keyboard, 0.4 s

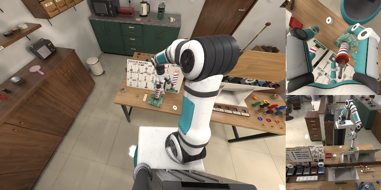R 182 631 489, 34 93 -15, -79 37 48, 122, tips 0 -69 147, 66 -21 147, 40 56 147, -41 56 147, -66 -21 147. Base. Camera 888, 0 84 54, 100 0 0

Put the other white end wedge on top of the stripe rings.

> d27 r20 s15
